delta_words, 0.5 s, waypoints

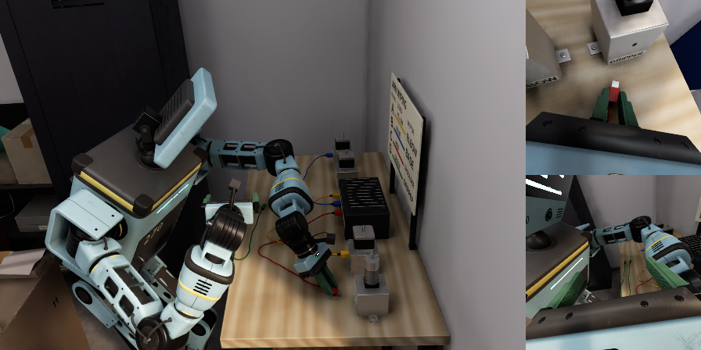R -134 626 1037, -3 19 98, 100 5 2, 110. L 114 919 1000, 47 82 -32, -56 0 -83, 17. Base. Camera 938, -4 48 88, 100 8 0

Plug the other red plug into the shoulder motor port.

R tipaway 0 L left 7 up 28 away 6 ccw 1 close 17 B500500500
